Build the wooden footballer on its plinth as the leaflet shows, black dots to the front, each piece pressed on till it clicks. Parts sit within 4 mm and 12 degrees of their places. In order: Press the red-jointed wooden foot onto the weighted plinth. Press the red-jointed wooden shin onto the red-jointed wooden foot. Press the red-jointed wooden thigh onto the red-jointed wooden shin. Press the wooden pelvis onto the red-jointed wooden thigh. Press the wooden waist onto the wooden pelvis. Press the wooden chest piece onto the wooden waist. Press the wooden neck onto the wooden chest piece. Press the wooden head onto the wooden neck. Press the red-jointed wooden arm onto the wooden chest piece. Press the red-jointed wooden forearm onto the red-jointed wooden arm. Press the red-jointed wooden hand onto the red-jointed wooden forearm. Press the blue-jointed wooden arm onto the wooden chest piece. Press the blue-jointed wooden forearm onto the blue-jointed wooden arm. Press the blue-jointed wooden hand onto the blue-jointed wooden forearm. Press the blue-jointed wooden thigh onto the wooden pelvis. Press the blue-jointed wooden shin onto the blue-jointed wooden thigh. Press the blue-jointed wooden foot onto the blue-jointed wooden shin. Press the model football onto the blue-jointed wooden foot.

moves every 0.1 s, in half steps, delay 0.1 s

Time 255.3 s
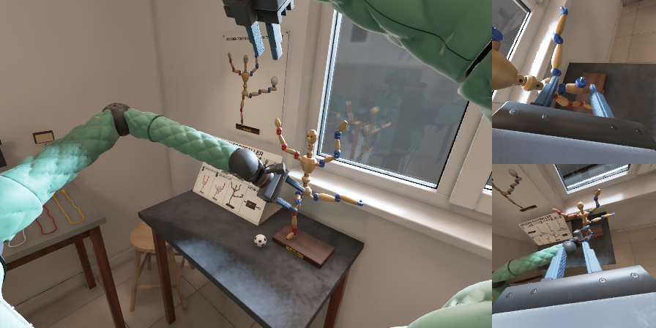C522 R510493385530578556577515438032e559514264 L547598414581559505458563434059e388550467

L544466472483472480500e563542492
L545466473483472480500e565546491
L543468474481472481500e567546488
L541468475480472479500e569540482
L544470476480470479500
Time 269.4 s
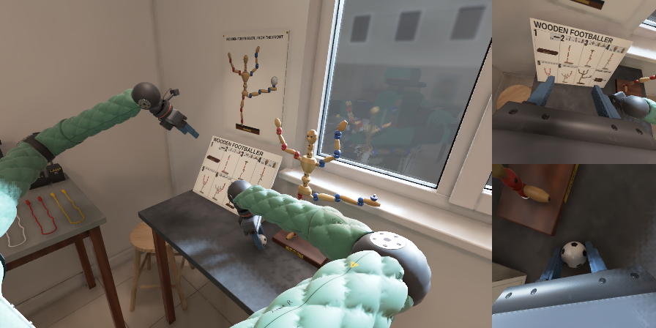C522 R519651429536593491479499402042e559575324 L451566482555572543567493426072e307579465

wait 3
R500490496
R500484496
R497474490500504500500
R492466484500508500500
R486460469500516500500
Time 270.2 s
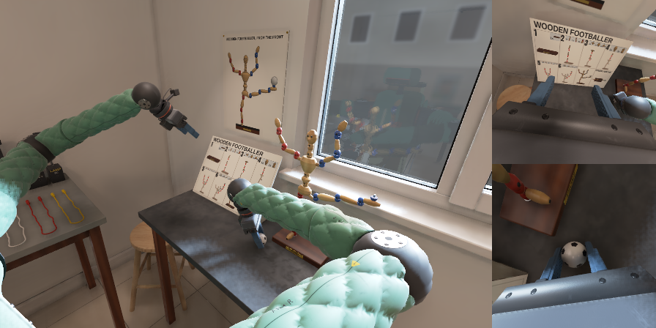C522 R519648429536593491478499402042e560573324 L451566482555572542567493426072e307579465

R482458450500524500500
R483454436500532500500
R485452432500536500500e505458481
R494448431500538500500e501436478
R504442432498540501500e502426468
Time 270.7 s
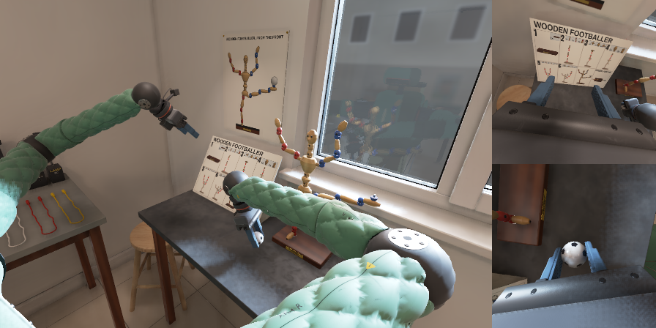C522 R515637416534593483456500410042e562566318 L452566482555572543567493426072e307579465

R514442433498540501500e503430463
R519444438498540501500e507450461
R523446442500540500500e509460457
R528448446500540500500e502446457
R530448452498540501500e500450461
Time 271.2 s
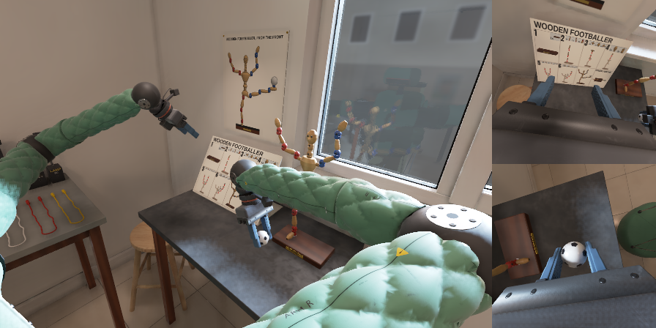C522 R519623399525593472426500433042e564549305 L451566482555572543567493426072e307579465

R532448455498540501500e506472459
R534450459500538500500e510486459
R536450460499540498500
R537452464499540498500e503478463
R536456471500538500500e490456468
